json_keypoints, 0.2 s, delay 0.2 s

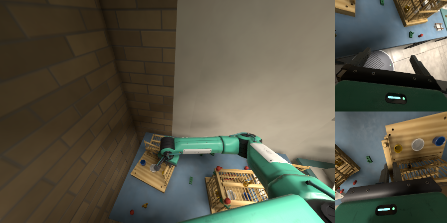R 438 -77 209, 1 -5 -100, 57 82 -3, 11. L 114 15 168, 30 -66 -69, -70 -64 32, 110. Base. Head -10 40. Camera 136 -15 892, 75 -13 -65, -17 -98 0
{"right": {"points": [437.1, -71.5, 329.0, 429.6, -89.7, 209.6, 447.4, -64.2, 208.7]}, "left": {"points": [78.5, 95.2, 250.3, 68.7, -26.2, 188.9, 159.3, 57.1, 147.1]}, "base": [0.0, 0.0, 0.000], "head": [-0.176, 0.700]}

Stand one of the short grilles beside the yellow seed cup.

{"right": {"points": [435.1, -71.9, 316.2, 431.6, -85.9, 196.7, 443.0, -69.3, 196.1]}, "left": {"points": [78.3, 95.0, 250.1, 68.5, -26.3, 188.5, 159.1, 57.1, 146.9]}}
